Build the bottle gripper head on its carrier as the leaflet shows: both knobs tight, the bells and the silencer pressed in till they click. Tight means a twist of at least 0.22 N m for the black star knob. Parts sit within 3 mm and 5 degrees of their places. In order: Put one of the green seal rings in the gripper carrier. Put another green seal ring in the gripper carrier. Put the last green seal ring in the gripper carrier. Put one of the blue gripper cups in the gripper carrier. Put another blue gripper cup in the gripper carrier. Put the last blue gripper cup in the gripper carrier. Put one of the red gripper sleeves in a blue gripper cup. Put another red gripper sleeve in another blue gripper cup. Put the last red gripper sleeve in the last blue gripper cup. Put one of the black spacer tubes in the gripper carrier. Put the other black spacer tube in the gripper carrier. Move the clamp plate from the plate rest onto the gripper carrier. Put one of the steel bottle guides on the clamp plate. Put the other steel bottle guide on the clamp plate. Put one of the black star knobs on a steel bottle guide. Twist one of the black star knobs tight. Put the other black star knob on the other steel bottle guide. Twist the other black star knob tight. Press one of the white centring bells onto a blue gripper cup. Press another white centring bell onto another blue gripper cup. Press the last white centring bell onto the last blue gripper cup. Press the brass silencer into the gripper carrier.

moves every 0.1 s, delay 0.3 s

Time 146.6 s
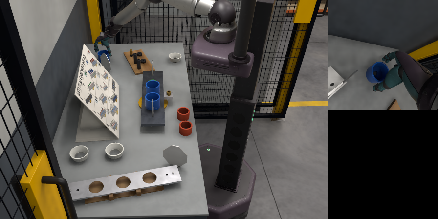C540 R410749679501600499415501552088t515496625i524598626m507598625r490540566l479539560e492641628

hold
hold
hold
hold
Rt500504500i500496500m500495500
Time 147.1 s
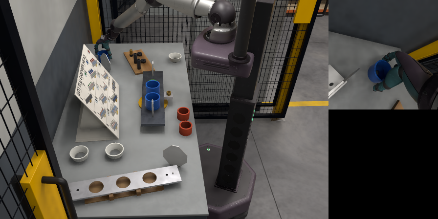C540 R410753679500600500415501552088t515496625i524598626m507598625r490540566l479539560e492646629

hold
Rt500504500i500496500m500495500
Rt500503500i500496500m500495500
Rt500504500i500496500m500495500
Ri500496500m500495500
Rt500503500i500496500m500495500
Rt500503500i500496500m500495500
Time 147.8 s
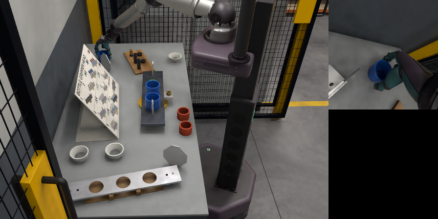C540 R410753679500600500415501552075t515501625i523592626m507591625r490540566l479539560e492646629

Rt500503500i500496500m500495500
Rt500503500i500496500m500499500
Rt500498500i500496500
Rt500505500i500498500m500497499l500500499
Rt500513500i500496500m500493499r500500497l500500498
Rt501520499i500493500m500491499l501500497
Rt501518499r500500497
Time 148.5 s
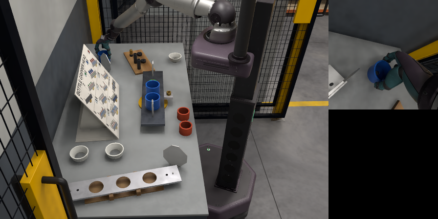C540 R410753679500600500415501552067t515504625i524585626m507585626r490540566l479539560e492646629

Rt501518499i499491500m500490499r500500497l501501497
Rr500500497
Ri499491499r500500497l500500498
Rr500500497l500500498
hold
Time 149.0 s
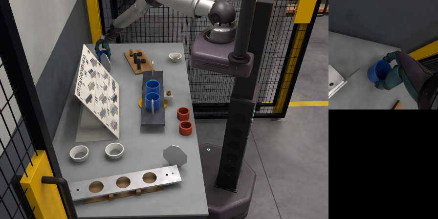C540 R410753679500600500415501552063t516506625i524585626m507584625r490540562l480539556e492646629

Rr500501498l500501498
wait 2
R501494499r499501499l500501499
R501488500
R501478500
R501470501r500501499l500501499
R500462501
